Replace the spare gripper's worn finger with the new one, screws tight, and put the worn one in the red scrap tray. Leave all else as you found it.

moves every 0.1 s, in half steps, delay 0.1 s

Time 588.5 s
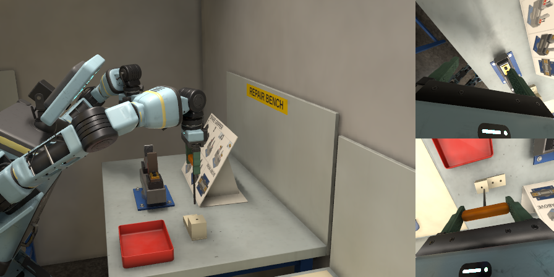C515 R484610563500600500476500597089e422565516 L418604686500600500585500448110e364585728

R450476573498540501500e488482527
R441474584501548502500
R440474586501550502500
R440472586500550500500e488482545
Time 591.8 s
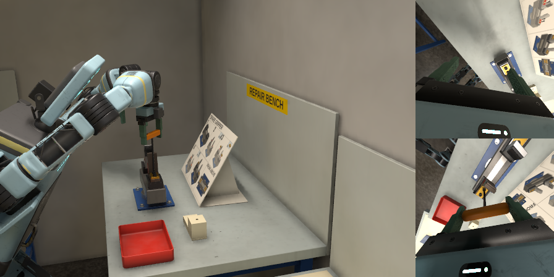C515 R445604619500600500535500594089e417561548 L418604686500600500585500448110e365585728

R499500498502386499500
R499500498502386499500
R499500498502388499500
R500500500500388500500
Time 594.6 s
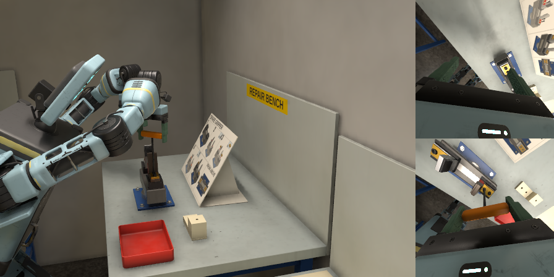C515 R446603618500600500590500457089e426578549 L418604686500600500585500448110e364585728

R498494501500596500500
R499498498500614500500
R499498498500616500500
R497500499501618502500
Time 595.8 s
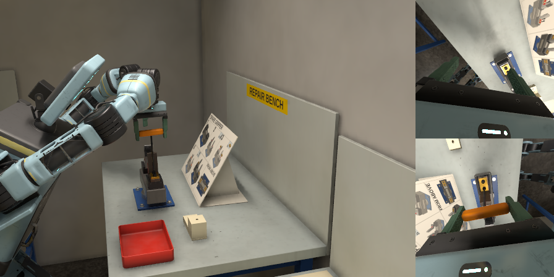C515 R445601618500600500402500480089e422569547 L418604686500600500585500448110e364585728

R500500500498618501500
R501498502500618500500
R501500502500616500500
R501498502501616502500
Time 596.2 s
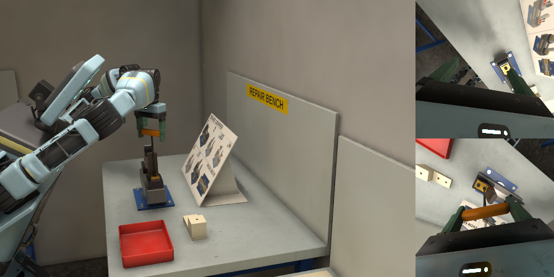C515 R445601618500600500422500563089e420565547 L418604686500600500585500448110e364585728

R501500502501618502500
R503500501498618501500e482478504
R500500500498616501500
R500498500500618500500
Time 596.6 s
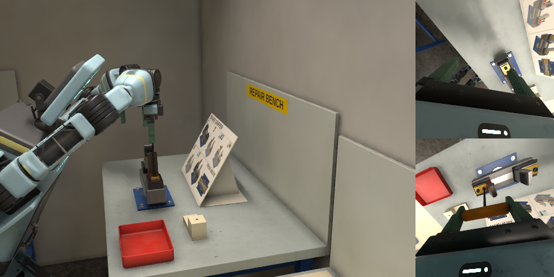C515 R446602618500600500499500600089e417562548 L418604686500600500585500448110e364585728

R502500499501616502500
R502498499499616503500
R502500499498610501500
R500502500500568500500
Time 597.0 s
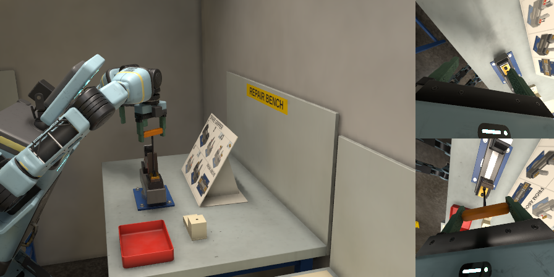C515 R446601618500600500576500565089e414558549 L418604686500600500585500448110e364585728

R500506500500524500500
R502508499
R500510500e509512496
R500506500500500500500
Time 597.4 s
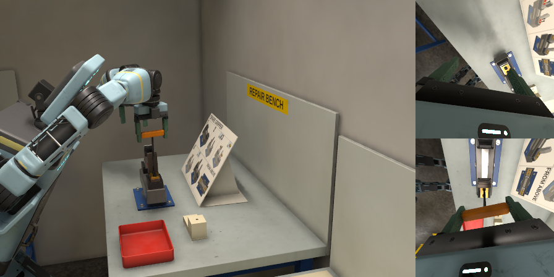C515 R446603618500600500588500548089e413557549 L418604686500600500585500448110e364585728

hold
hold
hold
R500500500500450500500
R498500501502402499500
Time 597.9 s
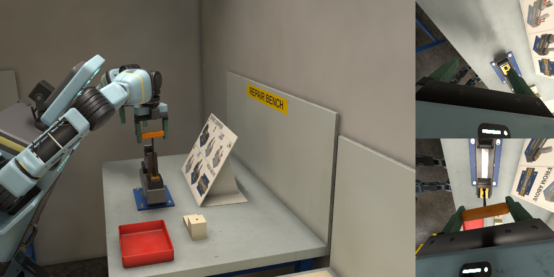C515 R446603618500600500588500548089e414558549 L418604686500600500585500448110e365585728

R498500501502382499500
R498500501502382499500
R500500500502382499500
R500500500502382499500
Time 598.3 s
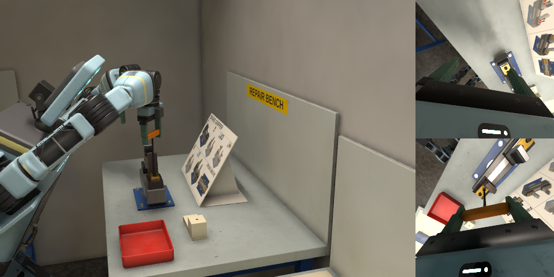C515 R446603618500600500537500593089e418562548 L418604686500600500585500448110e365585728

R500500500501380497500
R498500501501380497500
R500500500502382499500e510512498
R500500500502382499500
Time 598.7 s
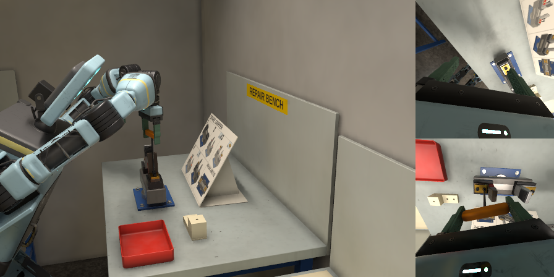C515 R445603618500600499441500581089e421567548 L418604686500600500585500448110e365585728

R500502500502380499500
R500502500502380499500
R502502499502382499500
R502502499502380499500
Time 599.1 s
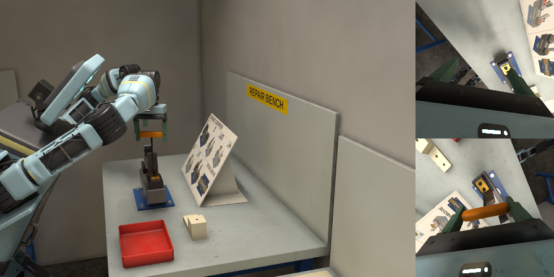C515 R445603618500600499401500516089e423570548 L418604686500600500585500448110e364585728

R502502499502382499500
R503502501502382499500
R503502501502380499500
R503502501502382499500
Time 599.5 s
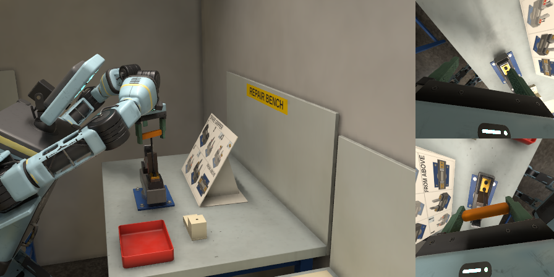C515 R445603618500600499434500425089e424573548 L418604686500600500585500448110e364585728

R501502502502382499500e503506501
R502502504502382499500
R502502504502382499500
R502502504502382499500
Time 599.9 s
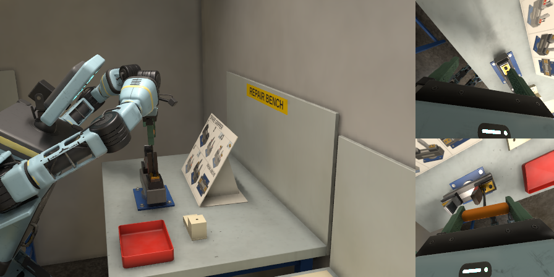C515 R446603618500600500516500401089e425575548 L418604686500600500585500448110e365585728

R502502504502380499500
R502502504502388499500
R501502502502430499500
R501502502501474502500
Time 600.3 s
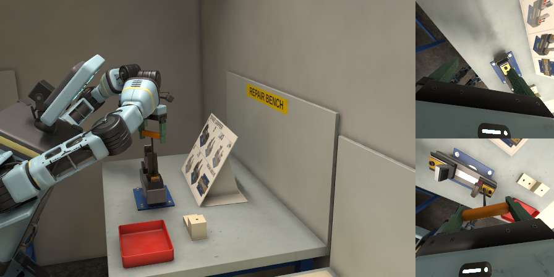C515 R446603618500600500586500449089e426578550 L418604686500600500585500448110e365585728

hold
hold
R498494501502508499500
R500488500502522499500e494480496
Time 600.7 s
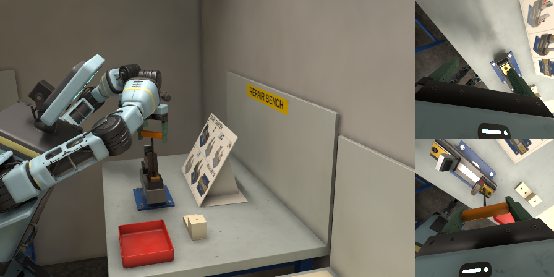C515 R446603618500600500591500459089e426578550 L418604686500600500585500448110e365585728

R500486500500560500500
R497494499500598500500
R497500499500614500500
R499498498501618502500
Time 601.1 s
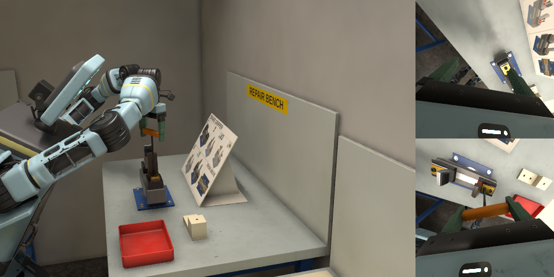C515 R446601618500600500574500432089e425575549 L418604686500600500585500448110e364585728

R499498498501616502500
R499500498499616503500
R498500501499616503500
R498500501500618500500e491480495
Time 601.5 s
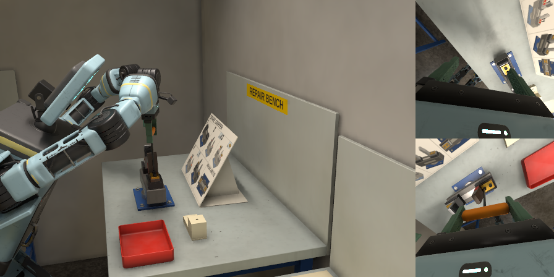C515 R446601618500600500485500401089e424573548 L418604686500600500585500448110e364585728

R498500501500616500500
R498498501500616500500
R498498501499616503500
R498500501499618503500
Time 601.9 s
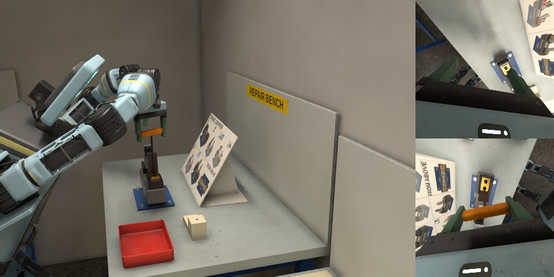C515 R445601618500600500414500449089e422569548 L418604686500600500585500448110e365585728

R498500501500620500500
R500498500500618500500e489478501
R501498502500616500500
R501500502498616501500
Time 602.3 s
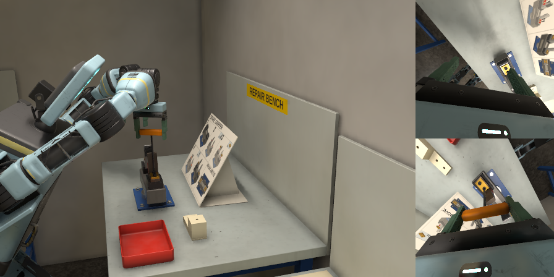C515 R445601618500600500406500535089e420566547 L418604686500600500585500448110e365585728

R501500502498618501500
R501500502500618500500
R501500502500616500500e483478501
R502500499501616502500
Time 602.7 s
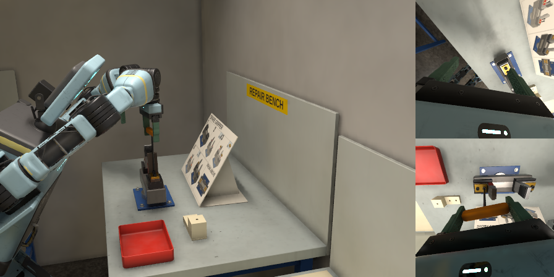C515 R445601618500600500467500595089e418562548 L418604686500600500585500448110e365585728

R502498499501618502500
R502498499499616503500
R501500502498616501500
R500500500498608501500
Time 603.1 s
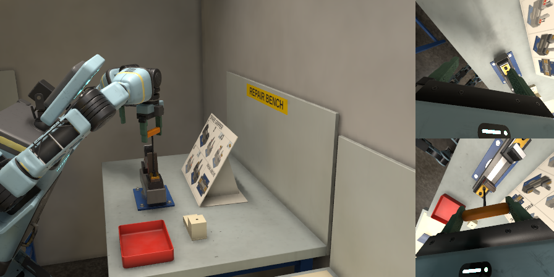C515 R446601618500600500552500585089e414558549 L418604686500600500585500448110e364585728

R500502500500570500500
R502504499
R501508497
R500510500500500500500e510510493
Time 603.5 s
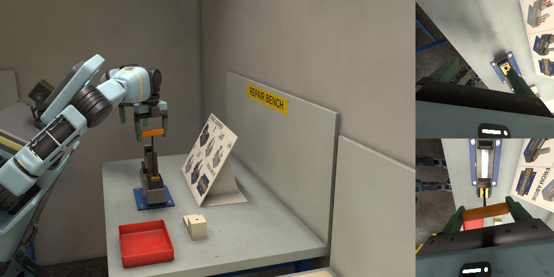C515 R446602618500600500588500548089e412556549 L418604686500600500585500448110e364585728

R500506500
hold
hold
R500500500500450500500e520522495
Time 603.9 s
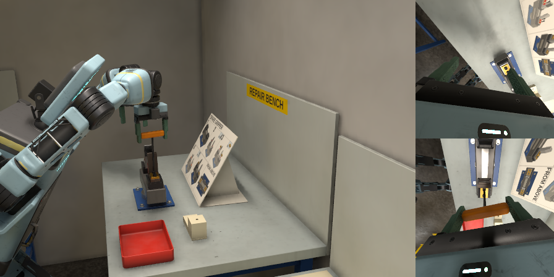C515 R446603618500600500588500548089e414557548 L418604686500600500585500448110e364585728

R498500501500402500500
R500500500500384500500
R500500500502382499500
R500500500502380499500
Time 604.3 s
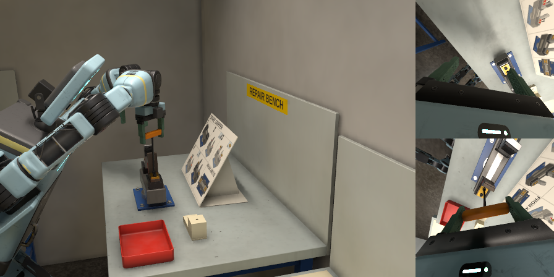C515 R446603618500600500547500588089e417562548 L418604686500600500585500448110e364585728

R498502501501382497500
R498502501501388497500e505508498
R500502500502394499500
R500502500502392499500
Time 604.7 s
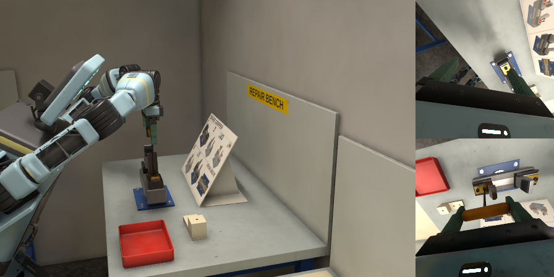C515 R445603618500600500463500593089e420565548 L418604686500600500585500448110e364585728

R500502500502386499500
R500502500502382499500
R500502500502380499500
R500502500502380499500
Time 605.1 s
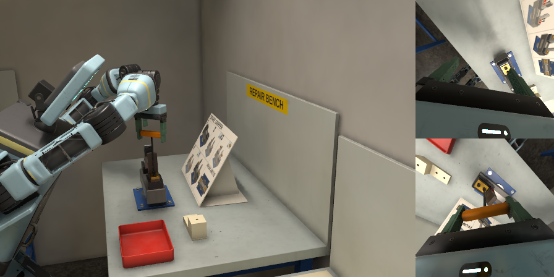C515 R445603618500600500406500534089e422569548 L418604686500600500585500448110e364585728

R500502500502382499500e506510499
R502502499502382499500
R503502501502380499500
R503502501502382499500
